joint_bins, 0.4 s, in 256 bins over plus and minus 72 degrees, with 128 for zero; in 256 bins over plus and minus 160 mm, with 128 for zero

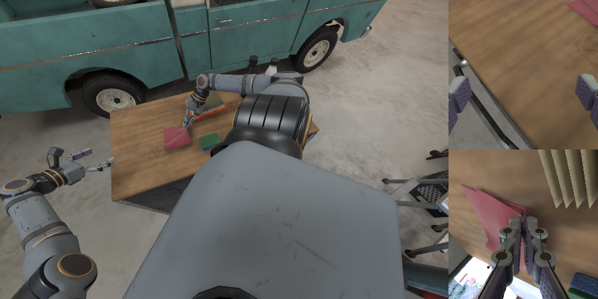R joints -15 65 88 103 -60 45, 445 -403 32, 30 53 -79, -79 -32 -52, 3. L joints 50 -12 32 50 -74 -87, 642 -96 86, 6 -84 -55, -100 -8 1, 106. Torso joints 921. Camera 82 -61 636, 19 -43 -88, -91 -42 0

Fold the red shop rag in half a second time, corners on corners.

116 140 133 142 139 136 1 128 128 128 128 128 128 255 128
